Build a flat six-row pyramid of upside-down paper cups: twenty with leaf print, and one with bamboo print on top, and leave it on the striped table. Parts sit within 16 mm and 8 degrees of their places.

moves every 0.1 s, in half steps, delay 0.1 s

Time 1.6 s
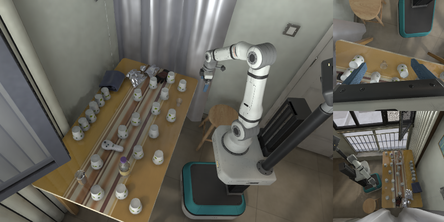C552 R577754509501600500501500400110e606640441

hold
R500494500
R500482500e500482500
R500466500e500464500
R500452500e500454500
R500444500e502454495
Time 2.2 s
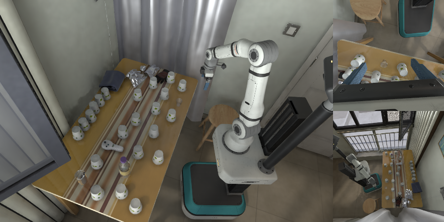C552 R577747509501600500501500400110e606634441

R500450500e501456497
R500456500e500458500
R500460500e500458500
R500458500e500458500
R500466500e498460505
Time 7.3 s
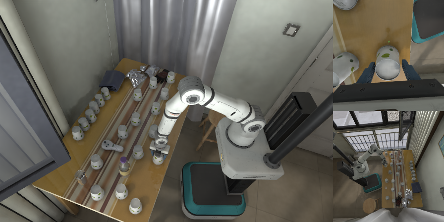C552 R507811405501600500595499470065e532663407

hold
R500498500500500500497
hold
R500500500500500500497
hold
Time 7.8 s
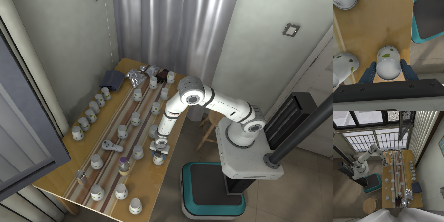C552 R507811405501600500595499470058e532663407

hold
R498478505500500500497
R494456511
R484436533
R473430553498500501497
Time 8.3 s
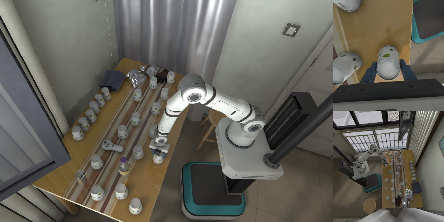C552 R506805406501600500595499470055e536657410

R461430571
R454436576500500500500
R444446578
R438454579502500499497
R432462579500500500496
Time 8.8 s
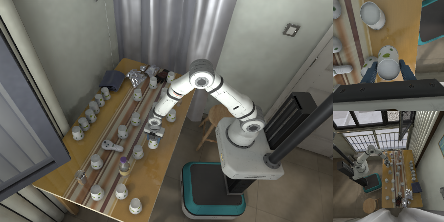C552 R495788425501600499595499470052e542650422

R427468579
R425476578
R422482577
R420486578
R421488580
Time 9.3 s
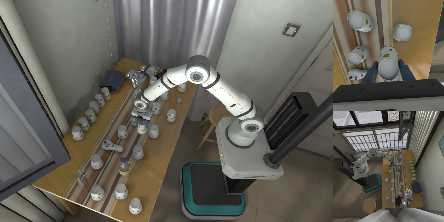C552 R478781444501600499595499470050e539655431

R424494581501500502497
R428498575501500502496
R443504559501500502508
R459506542
R481506521503500501508
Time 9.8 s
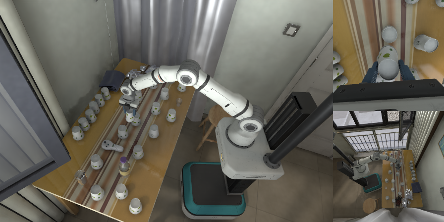C552 R459780463501600499595499470048e532670441

hold
R499500498500500500500
R499498498
hold
hold
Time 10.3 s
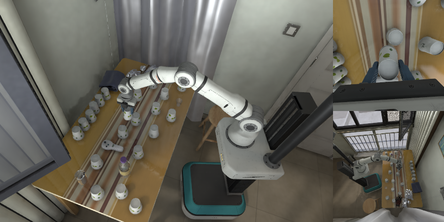C552 R456781466501600500595499470048e531674442

hold
B503500500
B509500500
B516500500
B522500500
B528500500
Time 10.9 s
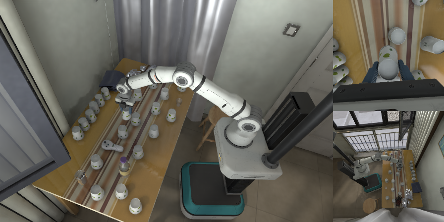C552 R453780466501600500595499470047e528673442

B533500500
B538500500
B541500500
B544500500
B546500500
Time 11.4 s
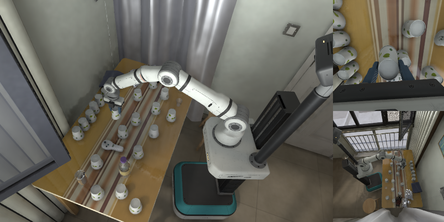C552 R433781466501600500595499470047e505674442

B546500500
B546500500
B544500500
B541500500
B538500500
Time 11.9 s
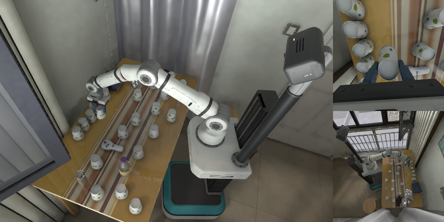C552 R409781466501600500595499470047e482674442

B534500500
B528500500
B521500500
B515500501
B509500501
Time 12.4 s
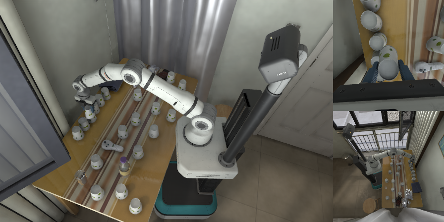C552 R395781466501600500595499470047e470674442

hold
hold
hold
R484512503 B500500500
R466526506
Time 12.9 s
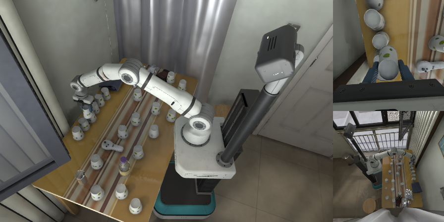C552 R393780466501600500595499470047e468674442

R462540508
R470544506
R484536503
R496524500500500500524
R500510500
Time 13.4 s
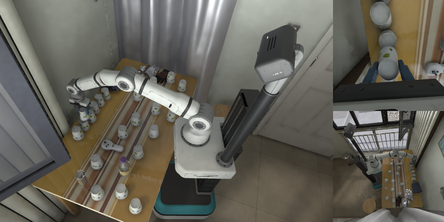C552 R386790468501600500595499470047e463687443

R502506499
hold
hold
hold
hold
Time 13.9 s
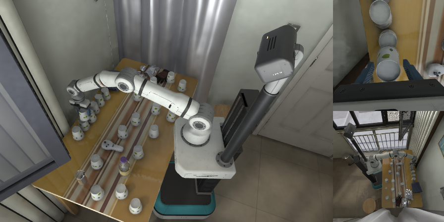C552 R386791467501600500595499470071e463688443

hold
R500476500
R500452500
R498436496
R497438488500498500500
R494462470500490500500
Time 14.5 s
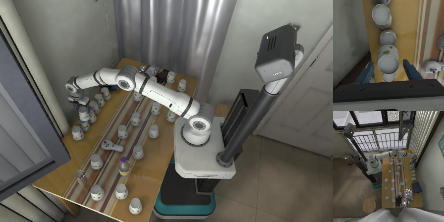C552 R385783467501600500595499470071e464683442

R491490454500480500500
R488512446500472500500
R488524446500466500500
R489530450500462500500
R489534450498462501500
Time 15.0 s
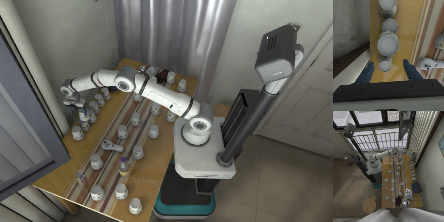C552 R383782455501600500600499492071e462682435

R488536453498464501500
R487536455500464500500
R490534461501466502500
R493532468501472502500
R497518482500484500500
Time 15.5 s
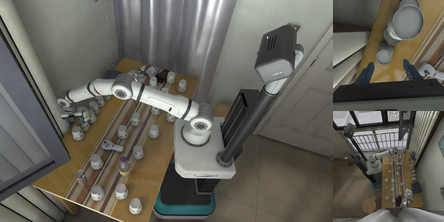C552 R380791443501600500597499524071e459688429

hold
hold
hold
R500500500
R498504501
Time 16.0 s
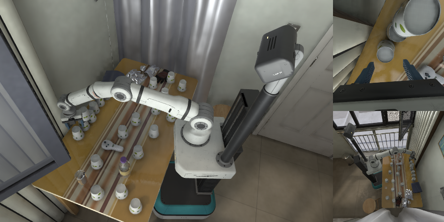C552 R379792442501600500596499529071e459689429

R492518506
R486538508500500500497
R490564507500500500508
R495576504
R499564503501500502497
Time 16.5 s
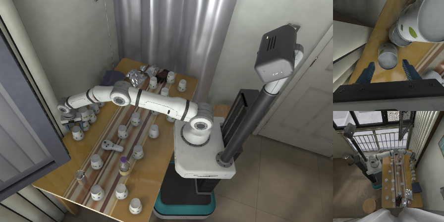C552 R377802443501600500596499529069e457698430

R501544502
R500522500
R500508500498500501508
R500500500498500501497
R502498499500500500500
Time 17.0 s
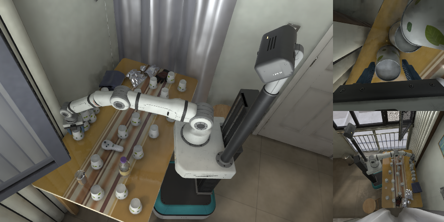C552 R377810443501600499596500529067e456706430

hold
hold
R501500502500500500497
hold
R500500500500500500497
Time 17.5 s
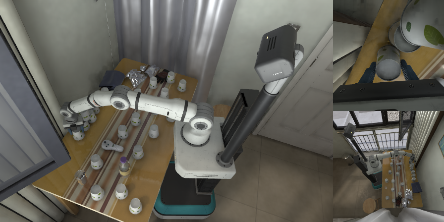C552 R377810443501600500596499529059e456706430

hold
hold
R501496497
R500492496500500500497
R497492488500500500496
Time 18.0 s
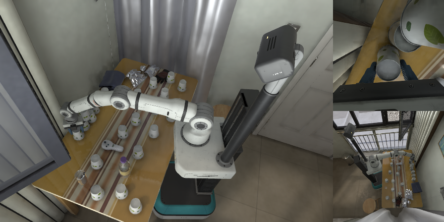C552 R377810443501600500596499529056e456706430

R498496481
R498502481
R499504487
R499506494500500500497
R499504498500500500518
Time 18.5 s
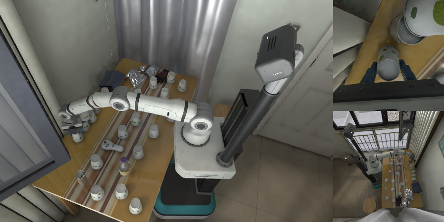C552 R376810439501600500596499529053e456706428

hold
hold
hold
hold
hold
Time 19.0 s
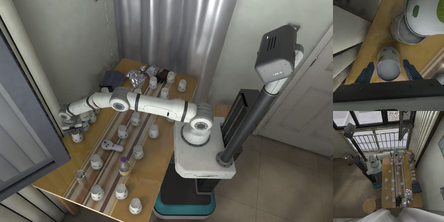C552 R376810439501600500596499529072e456706428

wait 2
R500476500
R502452499
R505430496
R512428486500502500500
R527430467500512500500
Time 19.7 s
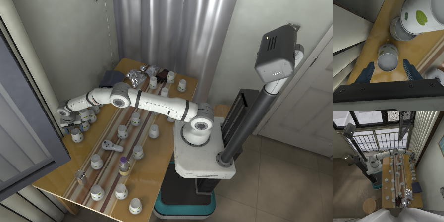C552 R377800439501600500596500529072e457699428

R549438446499522498500
R564448431499528498500
R568462425500530500500
R571478422500530500500
R573488421499530498500
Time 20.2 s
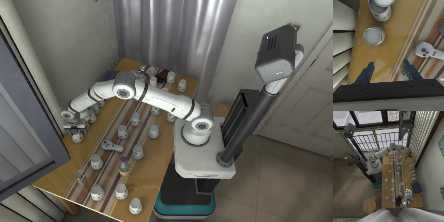C552 R392787421500600500600500505072e465670418

R574498420499530498500
R573506421499530498500
R571516422499530498500
R566520426499528498500
R553522442501522497500
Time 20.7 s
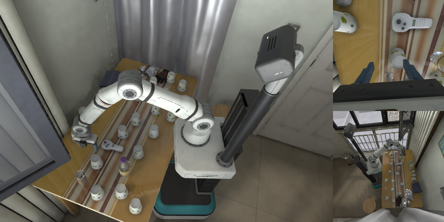C552 R411789400500600500597499478072e471660406

R535518461500516500500
R518510481500508500500
R507502495
R502500499
hold
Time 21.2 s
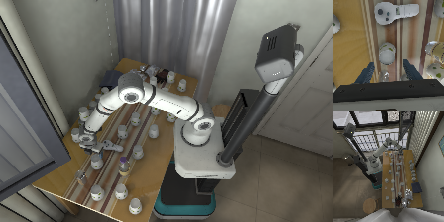C552 R416792395501600500596499471072e471660402

R500504500
R497522499
R496544500500500500497
R495566498500500500508
R496574500
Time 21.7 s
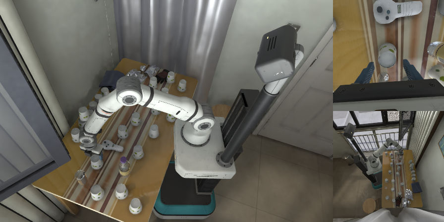C552 R415800395501600500596499471072e468666402

R500564500
R500544500500500500497
R500522500
R500508500500500500497
hold
